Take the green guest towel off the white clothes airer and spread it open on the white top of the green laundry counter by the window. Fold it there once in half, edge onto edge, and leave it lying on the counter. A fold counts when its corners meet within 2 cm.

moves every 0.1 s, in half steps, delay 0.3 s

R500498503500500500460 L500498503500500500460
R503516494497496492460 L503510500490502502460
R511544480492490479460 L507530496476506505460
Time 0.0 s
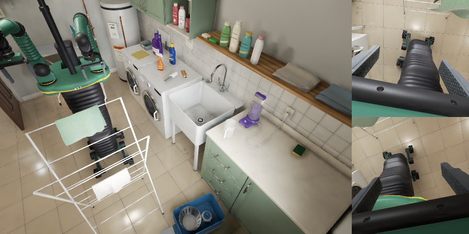C546 R272666491500600500410500456110e246618562 L364689526500600500410500456110e337619600

R515564470488488469460 L511544494468508508460
R515570467486486465460 L513546495465508508460
R513570466486486465472 L514546494462508508472
R515570464486486465500 L515546492462508508500
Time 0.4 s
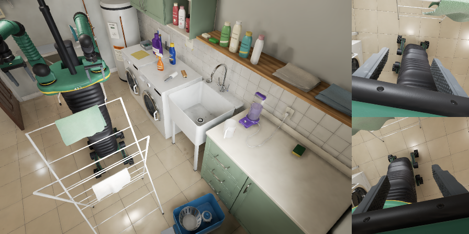C546 R274672487509600497412507452071e245618563 L365694525497599490409493459072e336618603

R517570464486486465500 L517546491462508508500
R517568464486486465500 L514546491463508507500
R516568466485486466500 L515544492463508507500
R515568467485486466500 L514544494462508508500
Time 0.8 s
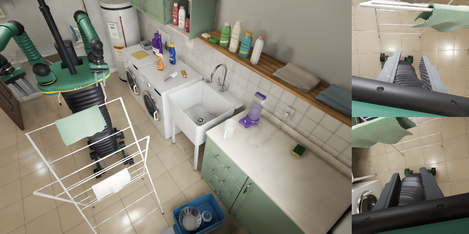C546 R277688480534594491422523442036e243618564 L368704523489593465408478468037e334618609

R512566467486486465500 L513544495462508508500
R512566467486486465500 L514544497463508507500
R513568466486486465500 L515544495463508507500
R515568467485486466500 L515544492463508507500
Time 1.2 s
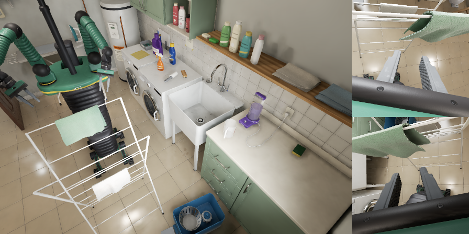C546 R281702473556582488435534432036e245619556 L370714521481580444408465482037e337618608

R513568469483486465500 L514544491462510505500
R513568471483486465500 L513546493463510504500
R513570474485484466500 L510550490465510502500
R516572477484484468500 L505556489463510501500
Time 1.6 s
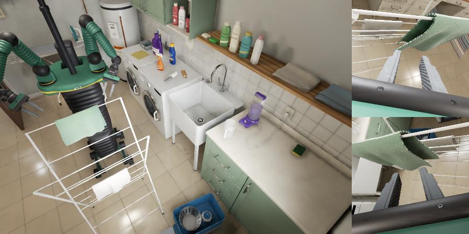C546 R284717466575565488452541422036e246624537 L373724519473563427410457497037e346620596

R518576481482482469500 L502562486465512500500
R519578485482482469500 L498566482467514497500
R521580487481480471500 L497570477469516492500
R522582491479480472500 L492574476470516491500
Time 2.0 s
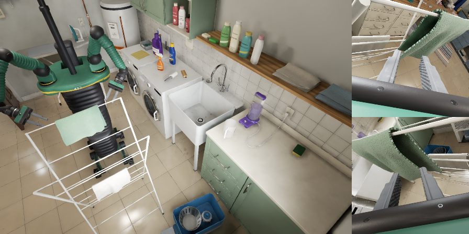C546 R287732460589545492472541413036e242638515 L375735517466542416411457515037e366632580

R522584494481480474500e487634441 L491576475470516491500
R521584495479482475500e490642452 L491578475469516490500
R521586495479480475500e492648468 L491580475470516488500
R521586495479480475500e497662480 L488580475471516489500e521574487
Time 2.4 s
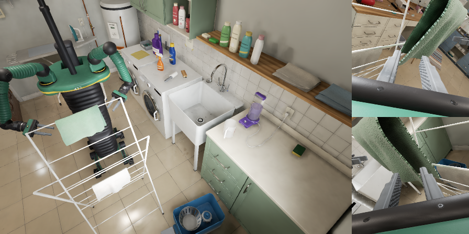C546 R291750457597526502493532406036e236662498 L375751511457524413412467534037e384655569

R516564498485486481500e501630493 L490558482479512491500e511598483
R506528503493494490500e503564500 L496528493e501554487
R500502503
hold
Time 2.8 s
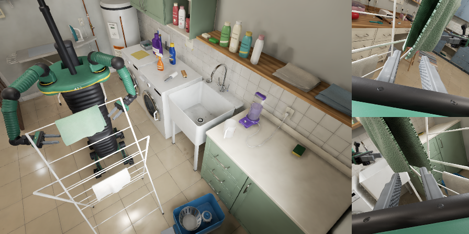C546 R296768455599509514512518402036e234693491 L373767505448510415415482550037e393681565

L499496504500500500500
hold
hold
hold
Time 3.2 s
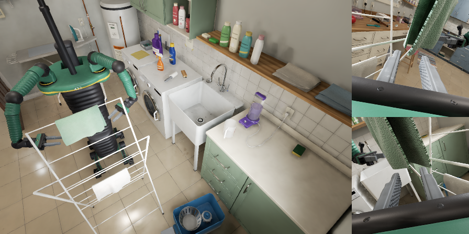C546 R296769455599507515514516402036e234701491 L372770505447507415416484551037e394688563

hold
R499494504 L499494504
R499494507
hold
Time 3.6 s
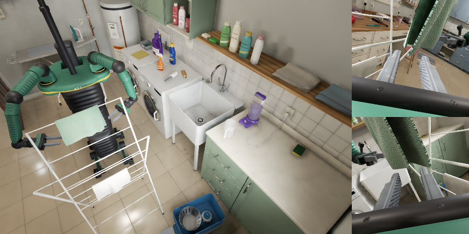C546 R296770455599507515514516402036e234701491 L372770505447507416416484552037e394688563

L500496503
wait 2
R523494511 L485496483
R546492516 L472496465
R553494517 L469496460
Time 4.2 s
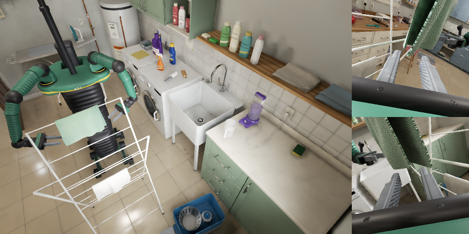C546 R296769455599508515514516402036e234700491 L372769505447507416416484552037e394687563

R548496513 L474498464
R544498511 L476498464
R540498510 L476500467
R540498510 L478500468
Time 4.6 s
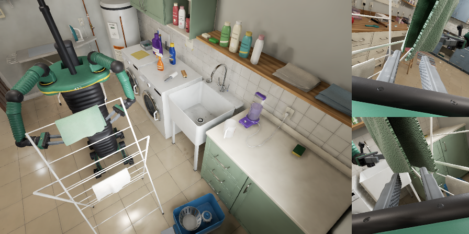C546 R303769458599507515514516402036e237698490 L368769499447507416416484552037e391687561

R537498510 L481500471
R524498506 L487498482
hold
hold
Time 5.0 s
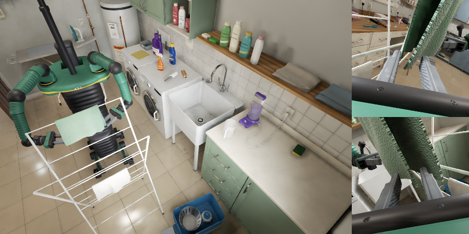C546 R312769459599507515514516402036e242697490 L363770492447507416416484552037e389687558

hold
hold
R500498503499500499464 L500498503500500500464
hold
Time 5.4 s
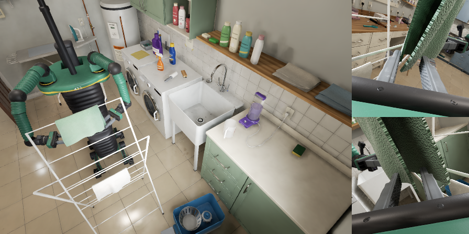C546 R316769460599507515514516402036e243697490 L362770489447507416416484552037e388688557

hold
L499496501
hold
hold
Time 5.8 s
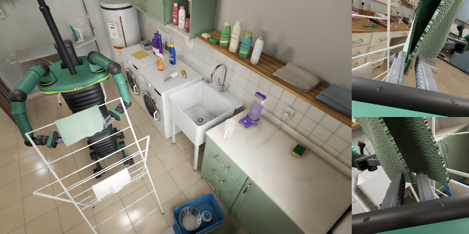C546 R316769460599507515514516402015e243697490 L362770489447507416416484552013e388688557

hold
R499496501
hold
hold
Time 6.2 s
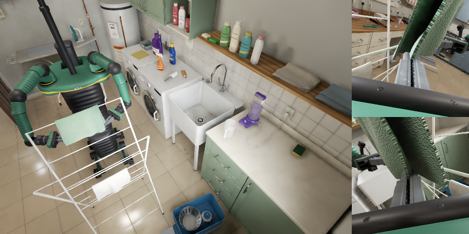C546 R316769460599507515514516402003e243697490 L361770489447507416416484552003e388688557

hold
R487466531507504507500e501440501 L491466533509496505500e500500500
R476436560516508512500e497384509 L483436561517494511500e492412514
R471418577520510516500 L478416576522492512500
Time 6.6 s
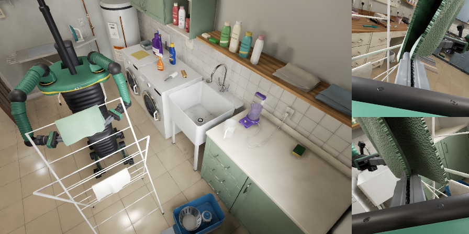C546 R316769459599507515514516402003e243697490 L361770489447507416416484552003e388688557

R472414579520508514500 L480412577522494512500
R479410571522506512500 L485410568520496514500
R488408560524506512500 L494406555520496516500
R497404550524506512500 L504402542520496516500
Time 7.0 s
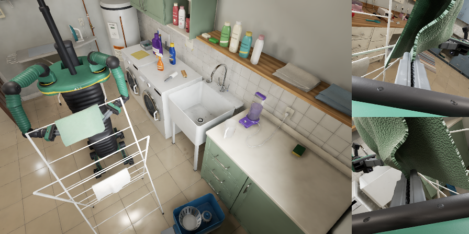C546 R312760468599513510506525403003e242678492 L359760498450513414415474545003e386673560

R507398542522506512500e519390576 L509396534519496515500
R512394536520506511500 L515394528517496516500
R518392531521508509500 L520392522517496516500
R521392525521508509500 L525392518517496516500
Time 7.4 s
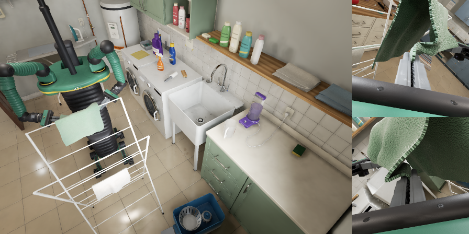C546 R309741481598521506497541409003e241653503 L358741510452522415416460537003e379649570

R523392522521506509500 L526392513517496514500
R522392521520506508500 L523392511517496514500
R522392518520506508500 L523390508516496515500
R520392516521506509500 L521390509516496515500
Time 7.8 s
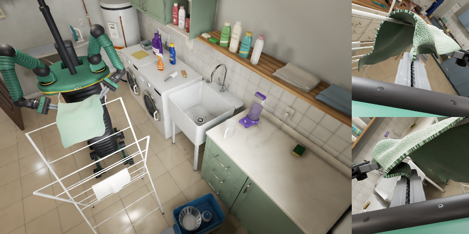C546 R313720487596528504488553416003e245632523 L362720515453528417420447527003e364629585

R519390515523506508500 L521392509517496516500
R516390512523506508500 L519390507517496516500
R514390511521504506500 L514390505516498518500
R513390510523504508500 L513390504516498518500
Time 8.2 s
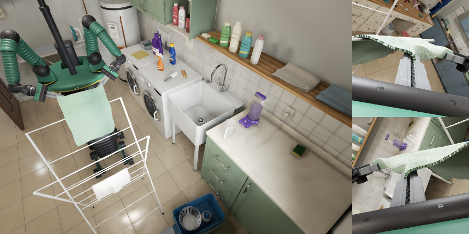C546 R317698490594534505480564426003e246621545 L367697516452534419425436517003e349621599

R512390508523504508500 L513390501517498516500
R513390507523504508500 L513388501517498516500
R512390508524504506500 L511388503516498518500
R510388507524504506500 L510390504516498518500
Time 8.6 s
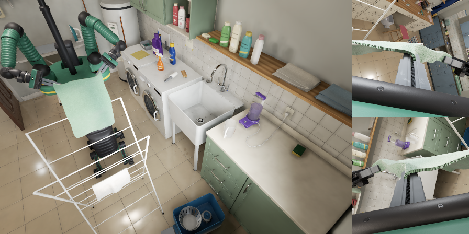C546 R321675492592539507473573437003e245618559 L371675517450539423432427507003e342619605

R510388507523504505500 L509390503516498518500
R510390507523502505500 L510388501516498518500
R510398507521502506500 L510396501513498518500
R507434504516502504500 L506434500507498513500
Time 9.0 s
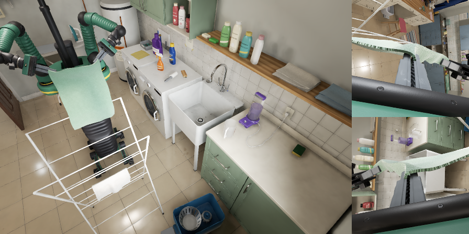C546 R324652493589544511467581451003e245618562 L374652518446544428441420495003e342619605

R503472503 L500474500
R497494503
L496496504
hold
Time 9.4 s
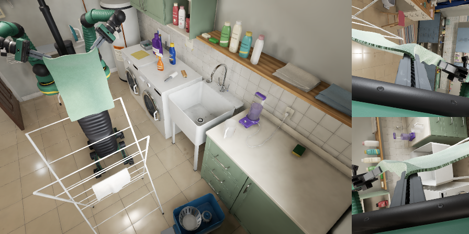C546 R326633494587547515461585463003e246618558 L376633518443546432449415485003e348620600

hold
hold
R496498499 L497498500
R496498499
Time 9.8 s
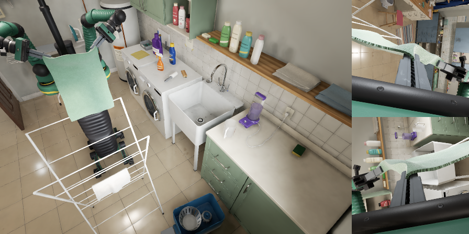C546 R326633495588545516462585464003e246618558 L376633518443545432450415486003e348620600

hold
hold
hold
L497498503
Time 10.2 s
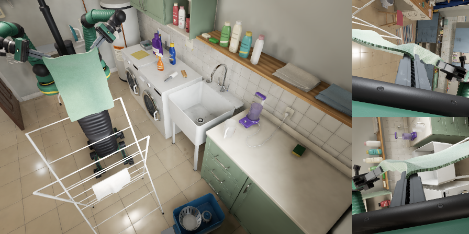C546 R326633494588545516462585464003e246618557 L376633518443545432450415486003e348620600

hold
hold
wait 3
R497496503 L497494503
R497486503e500488500 L497484503e501488496
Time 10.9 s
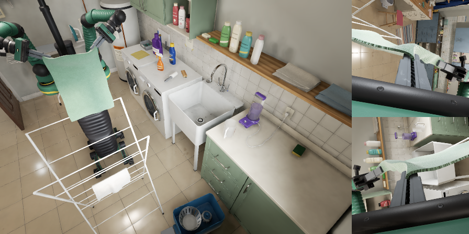C546 R326633494588545516462585464003e246618557 L376633518443545432450415486003e348620600

R497470503e500472500 L497470503e501472496
R497454503e501460499 L496454502e503460497
R497444503e501458496 L497444503e506458497
R497446503e501458496 L497446503e503458497
R496452502e500458497 L497452503e503458497
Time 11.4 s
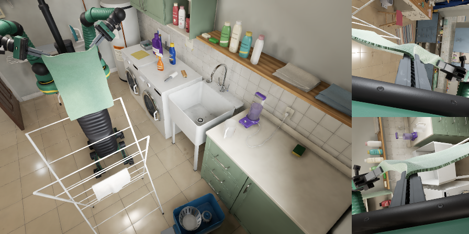C546 R326629494588545516462585464003e246616557 L376629518443545432450415486003e348617600

R497456503e500458500 L497456503e501458499
R496456502e500458500 L497454503e501458499
R497458503e500458500 L496458502e501458499
R497466503e499458501 L496468502e500458500
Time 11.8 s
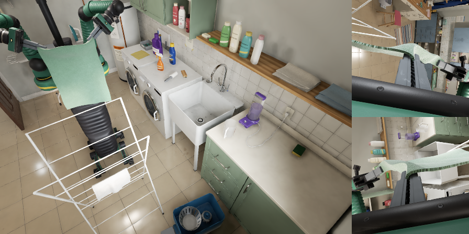C546 R326619494588545516462585464003e247607557 L376619518443545432450415486003e348609600

Re499472501 L497482503e500472500
R496494502
hold
hold
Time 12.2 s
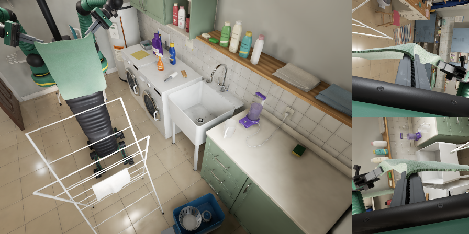C546 R326611494588545516462585464003e246598557 L376612518443545432450415486003e348600600

hold
hold
B500501501
B502506503
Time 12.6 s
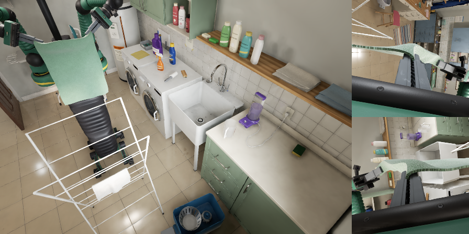C546 R326612494588545516462585464003e246597557 L376611518443545432450415486003e348598600

B505514508
B509524514
B512533518
B514541523
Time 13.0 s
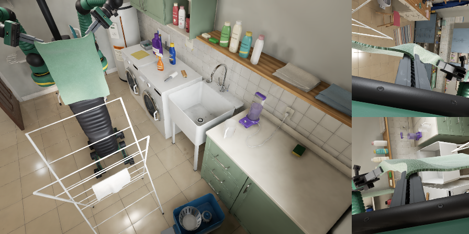C546 R327611494588545517463586464003e248597557 L377611518443545431450415485003e349598601

B516547527
B519553530
B520558533
B521561536
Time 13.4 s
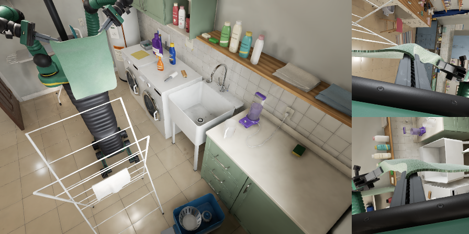C546 R349612498587545522465586462003e264597557 L397611526448546428451415482003e364599605

B521563537
B522564537
L494496503 B522564537
B521563536
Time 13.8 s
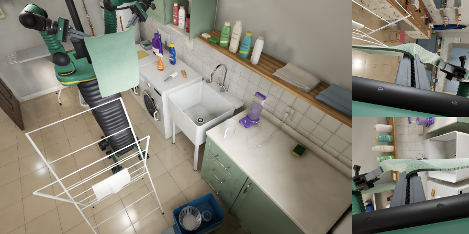C546 R389612511584545531469585458003e295597560 L434612543455545423453415477003e389599617

B520560534
B519555532
B517549528
B514542524
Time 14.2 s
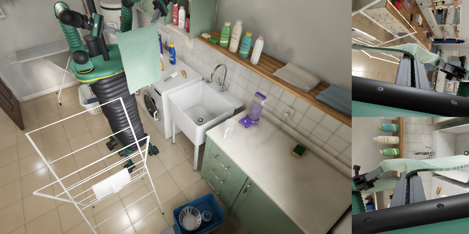C546 R427612528580546540474585455003e329597566 L469612564464545418456415472003e415598634

B512534520
B510526516
B507518511
B503509505
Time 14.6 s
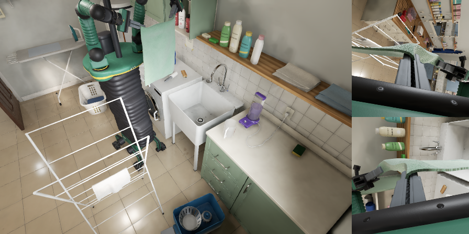C546 R456612545576546546477585453003e355597573 L495612585471545415459414469003e434598649

B505502501
B516500500
B530500499
B542501499
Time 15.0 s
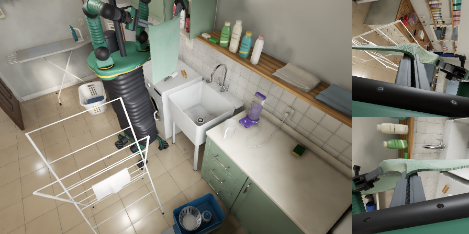C546 R464612549575546548479585452003e365597576 L501612590473545415459414468003e441598655

B552501500
B558501500
B559501500
B557501500
